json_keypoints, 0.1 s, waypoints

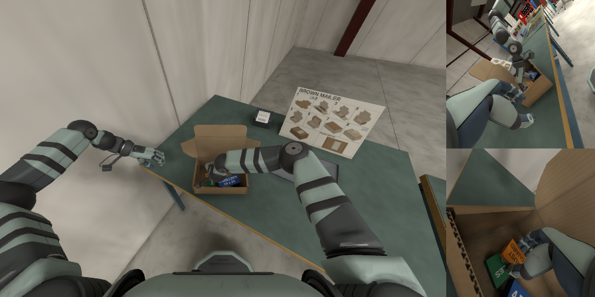R 510 65 890, 0 -1 -100, 94 33 0, 36, tips 12 16 104, 17 63 105, 3 64 105, -11 61 102. L 483 287 1025, 1 -21 -98, -9 97 -21, 30, tips 13 -18 104, 18 -61 105, 4 -60 105, -11 -61 102. Base. Head 0 50. Camera 133 3 1558, 64 0 -77, 0 -100 0
{"right": {"points": [509.3, 66.0, 1009.9, 483.7, 55.7, 889.8, 536.1, 74.2, 889.9], "thumb": [12.2, 15.6, 104.2], "index": [17.2, 63.4, 105.0], "middle": [3.1, 64.0, 105.4], "ring": [-10.7, 60.9, 101.5]}, "left": {"points": [482.3, 312.3, 1142.0, 480.7, 311.9, 1019.5, 485.4, 263.0, 1029.8], "thumb": [12.8, -17.9, 104.2], "index": [17.5, -61.0, 105.2], "middle": [3.8, -60.5, 105.3], "ring": [-10.9, -61.4, 101.6]}, "base": [0.0, 0.0, 0.000], "head": [0.002, 0.873]}

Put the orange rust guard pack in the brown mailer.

{"right": {"points": [508.3, 66.4, 1007.7, 481.8, 56.0, 887.7, 535.3, 74.9, 887.7], "thumb": [12.1, 15.2, 104.2], "index": [17.2, 64.5, 105.1], "middle": [3.2, 65.2, 105.5], "ring": [-10.6, 62.3, 101.5]}, "left": {"points": [482.6, 312.3, 1142.0, 480.8, 312.5, 1019.4, 485.4, 263.3, 1029.7], "thumb": [12.9, -18.0, 104.2], "index": [17.5, -61.1, 105.6], "middle": [3.8, -61.1, 105.9], "ring": [-11.0, -61.8, 101.7]}, "base": [0.3, -0.6, 0.001], "head": [-0.016, 0.858]}
